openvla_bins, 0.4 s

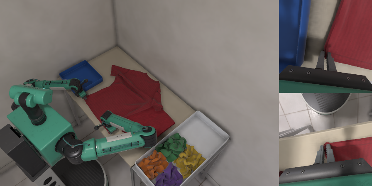R -215 291 1710, 1 61 79, -64 -60 47, 8. L -452 38 1903, 16 50 85, 65 60 -48, 8. Base. Camera 1543, 0 -61 -79

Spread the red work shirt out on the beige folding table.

130 130 127 128 127 129 7 126 125 130 128 128 128 7 128 128 128
